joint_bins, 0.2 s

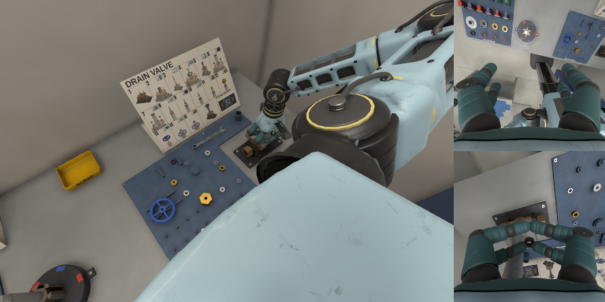R joints 60 110 -101 122 -103 53 133, 243 -462 145, -1 1 -100, 45 89 0, 0, tips 19 -6 109, 19 7 109, -19 11 110, -19 -12 109. L joints 157 42 -120 85 -44 113 -50, 394 240 641, 0 0 -100, 0 -100 0, 100, tips 19 58 131, 19 -58 131, -19 -58 131, -19 58 131. Torso joints 899. Base. Head -52 58. Camera 94 -56 727, 33 -42 -85, -79 -61 0

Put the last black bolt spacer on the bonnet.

126 123 124 123 126 122 129 0 128 128 128 128 128 128 128 128 128 128 128 128 128 128 128 129 128 128 128 227 128 128 128 128 128 128 128 128 128 128 128 128 128 128 128 128 128 128
